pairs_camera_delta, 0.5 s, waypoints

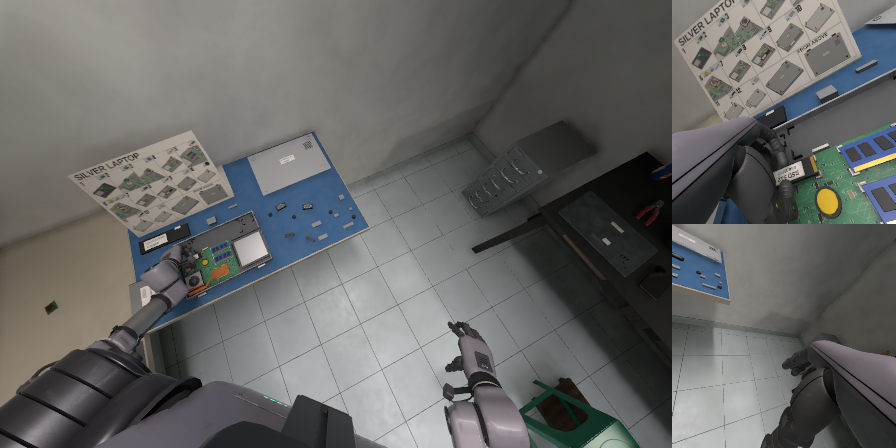R 335 355 648, 0 36 93, 32 -88 34, 96, tips 15 -12 123, 26 105 124, 5 106 125, -16 106 122, -40 102 103. L -576 139 898, 7 34 94, 63 71 -30, 9, tips 16 -28 108, 22 -59 110, 5 -45 64, -12 -43 57, -28 -39 52. Base. Head 19 69. Camera 1709, 0 -36 -93

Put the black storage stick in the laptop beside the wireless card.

R: position x=+0 y=+0 z=+0 | L: position x=+0 y=+3 z=+8 rotation rx=+0.0 ry=-0.1 rz=+0.0 grip=-9 thumb thumb_x=+1 thumb_y=-4 thumb_z=-2 index index_x=+0 index_y=+4 index_z=-2 middle middle_x=+0 middle_y=+0 middle_z=+0 ring ring_x=+0 ring_y=+0 ring_z=+0 little little_x=+0 little_y=+0 little_z=+0 | base forward=+0 left=+0 turn_left=+0.0
